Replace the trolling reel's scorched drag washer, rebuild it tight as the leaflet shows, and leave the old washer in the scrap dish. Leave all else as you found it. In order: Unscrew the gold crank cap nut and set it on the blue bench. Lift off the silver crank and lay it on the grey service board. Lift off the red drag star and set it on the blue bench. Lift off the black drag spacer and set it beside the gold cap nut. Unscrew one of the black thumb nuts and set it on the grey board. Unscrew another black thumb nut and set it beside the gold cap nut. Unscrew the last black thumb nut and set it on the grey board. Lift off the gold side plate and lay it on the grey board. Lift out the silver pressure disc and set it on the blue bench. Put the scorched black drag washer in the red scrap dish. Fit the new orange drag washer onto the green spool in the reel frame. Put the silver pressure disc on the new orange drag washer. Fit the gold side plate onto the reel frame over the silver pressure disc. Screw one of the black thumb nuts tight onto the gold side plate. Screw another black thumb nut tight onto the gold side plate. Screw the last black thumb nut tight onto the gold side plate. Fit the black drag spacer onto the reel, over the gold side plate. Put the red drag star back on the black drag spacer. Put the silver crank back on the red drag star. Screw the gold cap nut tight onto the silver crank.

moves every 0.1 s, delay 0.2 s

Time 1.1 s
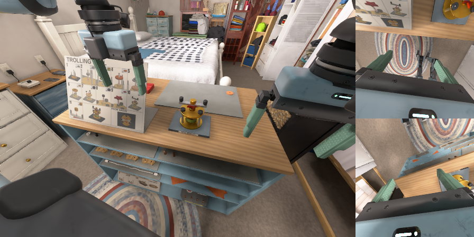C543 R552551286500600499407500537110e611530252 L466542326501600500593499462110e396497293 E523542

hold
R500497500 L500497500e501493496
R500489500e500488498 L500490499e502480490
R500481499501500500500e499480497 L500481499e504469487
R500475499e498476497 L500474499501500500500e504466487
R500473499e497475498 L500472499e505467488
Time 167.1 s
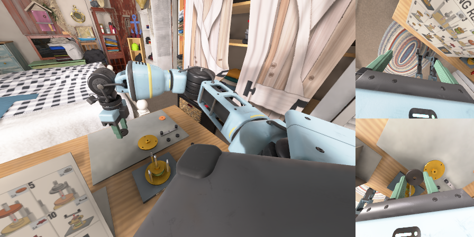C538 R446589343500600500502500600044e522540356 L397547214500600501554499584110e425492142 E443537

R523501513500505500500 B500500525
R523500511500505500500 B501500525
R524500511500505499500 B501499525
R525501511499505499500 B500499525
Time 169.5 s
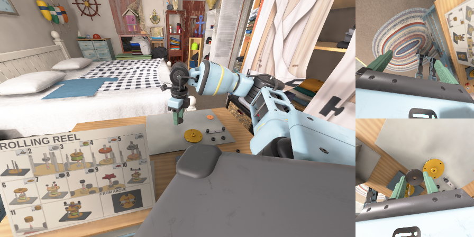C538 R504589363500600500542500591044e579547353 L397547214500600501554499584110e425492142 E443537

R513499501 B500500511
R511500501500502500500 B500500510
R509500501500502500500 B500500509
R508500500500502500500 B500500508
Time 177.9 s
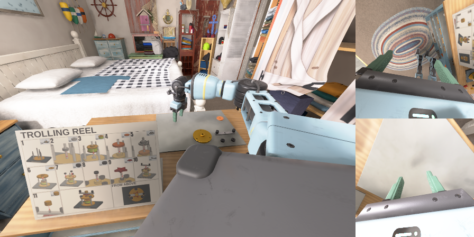C538 R502613399495600503553500585060e572551356 L397547214500600501554499584110e425492142 E443537

R552500514
R553500514500500499500
R553500514
R552500514499500499500
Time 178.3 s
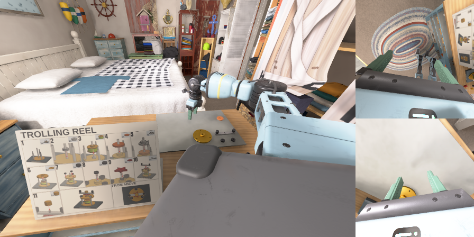C538 R525613405497600502553500585064e584550351 L397547214500600501554499584110e425492142 E443537

R552501514499501499503
R552504514499501498500e512501493
R551507513500500498497e509502494
R545510512e506501496
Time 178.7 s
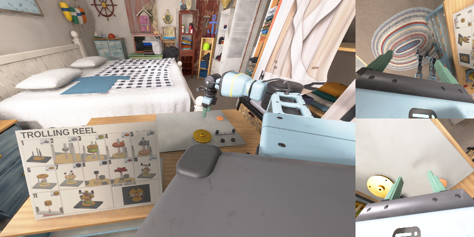C538 R548613411498600501553500585064e592549347 L397547214500600501554499584110e425492142 E443537

R539511510500500499500e503500499
R528509507e500501501
R518506505e500501501
R509503503e500501501
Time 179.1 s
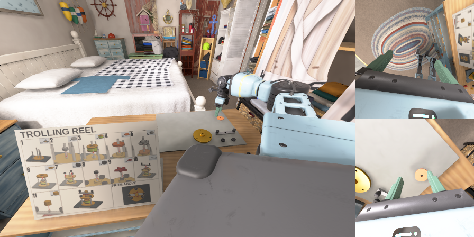C538 R569615417500600500553500585062e595549345 L397546214500600501554499584110e426492142 E443537

R503501501
hold
hold
R499508499
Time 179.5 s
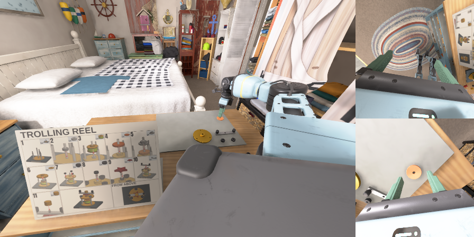C538 R576618419500600500553500584062e594549345 L397546214500600501554499584110e425492142 E443537

R499515498
R499517498
R499515499
R500513500
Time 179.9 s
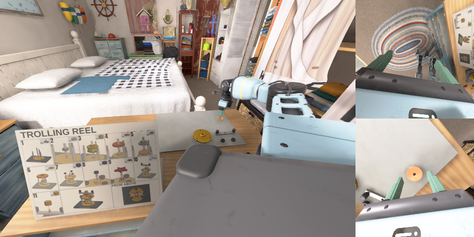C538 R576622418500600500554500584062e594550345 L397546214500600501554499584110e425492142 E443537

R501510500
R500506500
R500503500500500500473
hold
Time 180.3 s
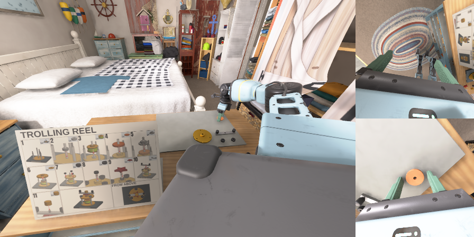C538 R576627418500600500554500584062e593550346 L397546214500600501554499584110e426492142 E443537

R501503500500500499500
hold
hold
hold
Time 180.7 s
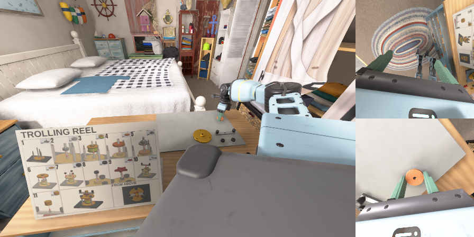C538 R575627418500600499554500584045e593550347 L397546214500600501554499584110e426492142 E443537

R501495501
R500486500
R497473498
R495463496
R493455494
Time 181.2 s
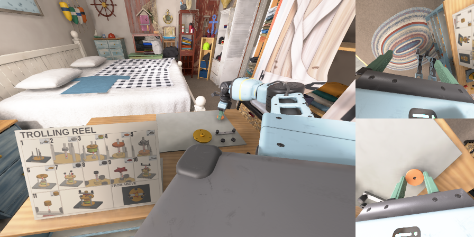C538 R575623418501600500553500585044e594550346 L397546214500600501554499584110e425492142 E443537

R492451493e508499495
R489451490
R484454486
R474466478499500500500
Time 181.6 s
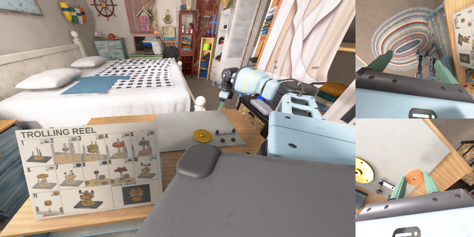C538 R572603415500600500553499585044e598548343 L397546214500600501554499584110e425492142 E443537

R465479471
R460490467
R459497465e502503499
R458500465
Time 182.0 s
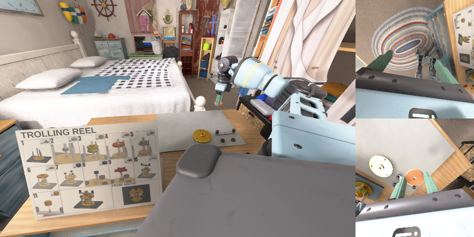C538 R560590405501600501554499584044e600547341 L397547214500600501554499584110e425492142 E443537

R458501465
R462501468
R467501472
R475501479
